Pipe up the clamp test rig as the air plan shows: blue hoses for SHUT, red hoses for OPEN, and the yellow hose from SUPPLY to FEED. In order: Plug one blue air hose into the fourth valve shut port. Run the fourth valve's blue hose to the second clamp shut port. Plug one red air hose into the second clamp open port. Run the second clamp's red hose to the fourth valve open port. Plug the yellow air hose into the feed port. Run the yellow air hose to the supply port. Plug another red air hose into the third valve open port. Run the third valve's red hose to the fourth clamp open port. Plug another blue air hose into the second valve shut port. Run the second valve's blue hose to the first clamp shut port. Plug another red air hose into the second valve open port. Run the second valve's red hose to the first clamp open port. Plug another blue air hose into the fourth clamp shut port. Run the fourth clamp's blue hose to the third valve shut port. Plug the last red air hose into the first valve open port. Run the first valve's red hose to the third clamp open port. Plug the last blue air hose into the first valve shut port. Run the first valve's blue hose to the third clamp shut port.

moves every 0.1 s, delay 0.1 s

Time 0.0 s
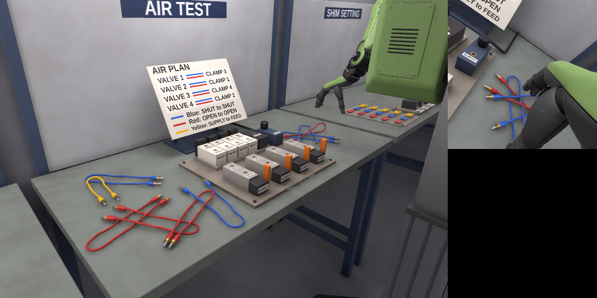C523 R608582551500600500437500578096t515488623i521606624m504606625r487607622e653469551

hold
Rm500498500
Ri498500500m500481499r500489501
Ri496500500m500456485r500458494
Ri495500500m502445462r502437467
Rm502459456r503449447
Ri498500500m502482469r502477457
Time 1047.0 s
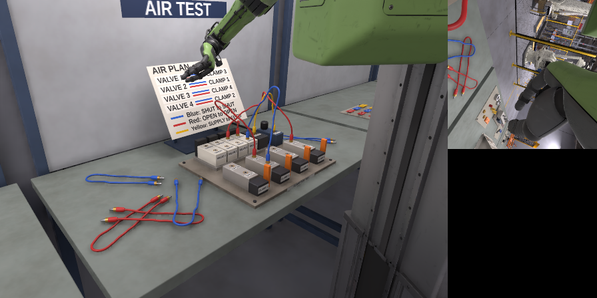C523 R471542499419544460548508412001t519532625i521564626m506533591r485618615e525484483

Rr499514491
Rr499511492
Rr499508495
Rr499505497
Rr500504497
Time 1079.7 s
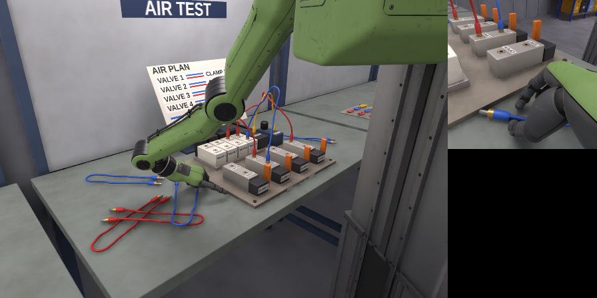C523 R480624466516585551598493481003t520532624i521565625m506533591r483645597e502544428

Rt501500500
Rt494501500
Rt491501500
Rt492501500
R499500500t495500500
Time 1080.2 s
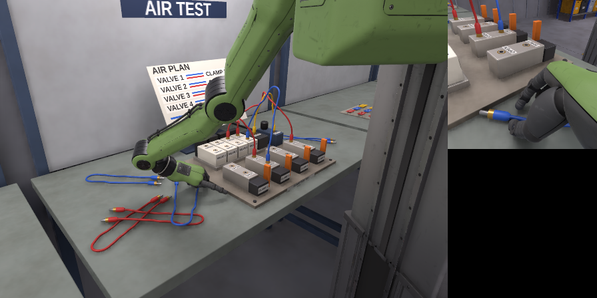C523 R481624467516585551598493481002t519533624i521565625m506533591r483645597e502544428

R498500501t498500500
R498499504t502499500
R498498506t505498501
R499498507t503498500
R500499507t496500500
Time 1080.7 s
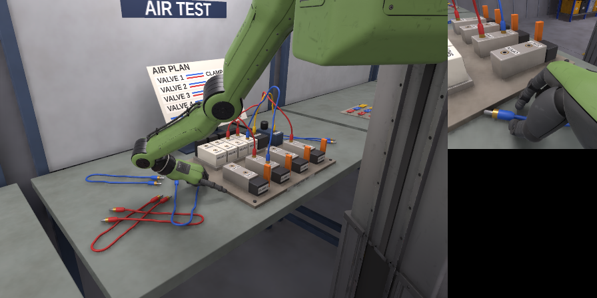C523 R480623468516585551598493481002t520532624i521565625m506533591r483645597e501543429

R500501506t493501499
R500502505t494501500
R501502503500500500500t497500500
R501502502t501499500
R501502502t506498501
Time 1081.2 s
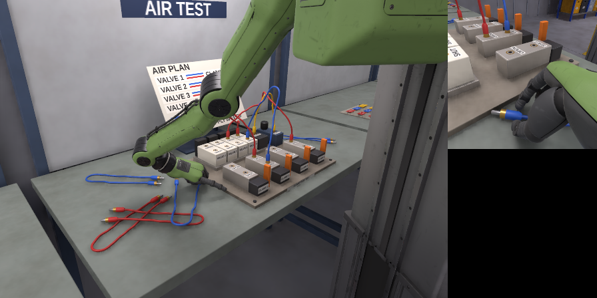C523 R480624471515585551598493481001t515534623i521565625m506533591r483645597e499542430

Rt507498501
R501501501500500500500t507498501
Rt506500500
R500500499t498505500i500497500
Rt496504501i500493500
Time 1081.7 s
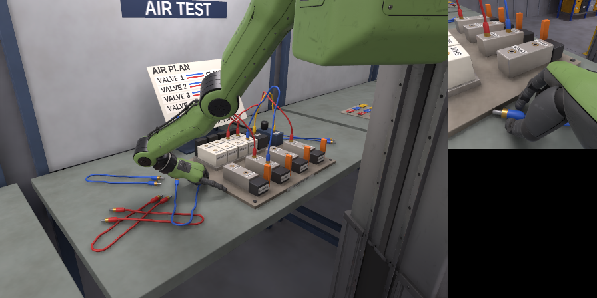C523 R480624472515585551598493481003t525532624i521565625m506533591r483645597e499542430

Rt495503501
hold
Rt495502500i499494499
Rt494505498i499492498
Rt493506496i499490497
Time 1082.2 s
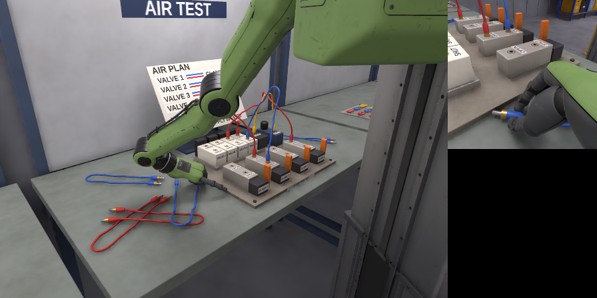C523 R480624471515585551598494481000t521536625i521560626m506533591r483645597e499542430

Rt493505497i500489497
Rt494507496i499488496
Rt496511495i499489495
Rt498515494i499492496
Rt501519494i500493497
